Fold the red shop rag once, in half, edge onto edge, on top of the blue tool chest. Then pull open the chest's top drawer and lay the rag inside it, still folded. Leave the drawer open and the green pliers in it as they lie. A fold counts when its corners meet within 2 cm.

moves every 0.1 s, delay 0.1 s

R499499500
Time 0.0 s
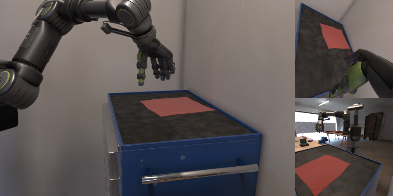C514 R506536430500600500554500584084t516498613i525600610m507602614r489602610l471598591e432492449

R500500501
R504502503499499498500
R510506507498497496500
R518510512497495493500e505502500
R526514517496493491500e506502499
R533517524495492488500e508503499
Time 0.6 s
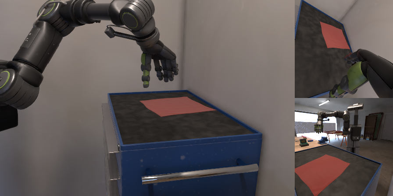C514 R512539433506600497550499586084t516498613i525600610m507602614r489602610l471598591e434493449

R539521531494491485500e510505500
R542523539495490483500e511506501
R544525546496490481500e512507501
R544526554497490479500e513508501
R542525561498492478500e513509501
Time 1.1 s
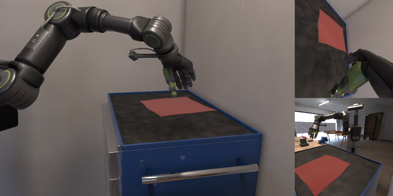C514 R533550451533594492535496594084t516498613i525600610m507602614r489602610l471598591e440496450

R537523567499494478500e512509501
R531520570500497478500e513510500
R524516570501500480500e513510500
R516513567502504483500e513510499
R509510563503507486500e513510499
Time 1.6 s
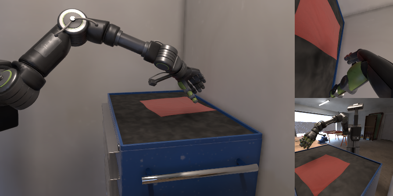C514 R551561484563578493526487596084t516498613i525600610m507602614r489602610l471598591e447502450

R501507556502510491500e513510498
R494506549502512497500e513511498
R488503542503513503500e512512498
R484502535504514509500e512512499
R480502528506514514500e512512498
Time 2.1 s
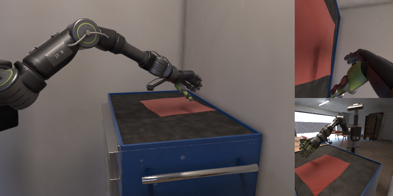C514 R550565509565574484543481588084t516498613i525600610m507602614r489602610l471598591e453507449

R478500522507513519500e512511496
R477498517509511522500e512511494
R477494514510508524500
R478493511510506523500
R480490508510504522500
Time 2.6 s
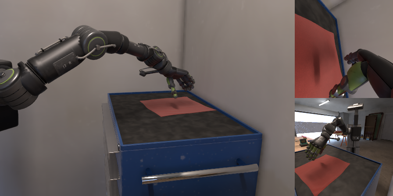C514 R539565519532594485565490576084t516498613i525600610m507602614r489602610l471598591e459512447

R482489506510503520500
R485489504509501517500
R488491502506500513500
R491493501504500509500
R494495501503500505500
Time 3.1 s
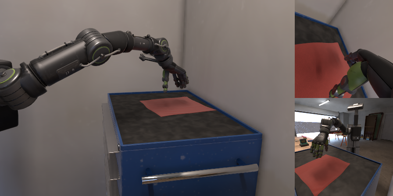C514 R531561522503600498569500573084t516498613i525600610m507602614r489602610l471598591e461515445

hold
hold
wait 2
R498498500
R497497499
hold
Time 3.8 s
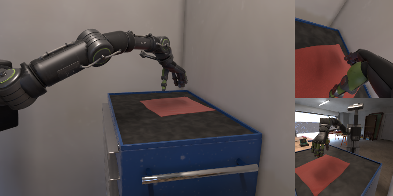C514 R530560522500600500569500573084t516498613i525600610m507602614r489602610l471598591e461515444

hold
hold
R499500500
R499507500
R498516500
R498524499
